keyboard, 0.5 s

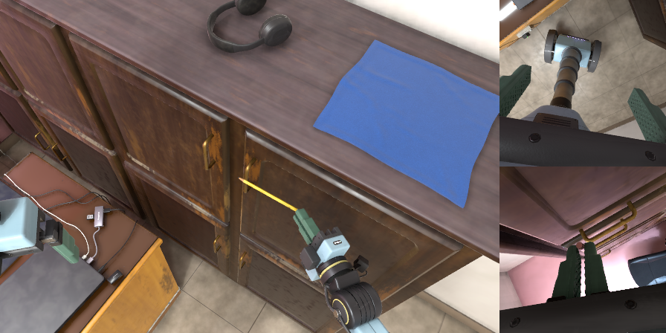R 142 763 341, -40 16 90, -18 95 -25, 6. L -270 498 153, 0 100 0, 98 0 21, 110. Camera 2054, 4 85 52, 100 -4 0

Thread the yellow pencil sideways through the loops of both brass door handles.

R> d36 f58 w6 i9 l6 x6
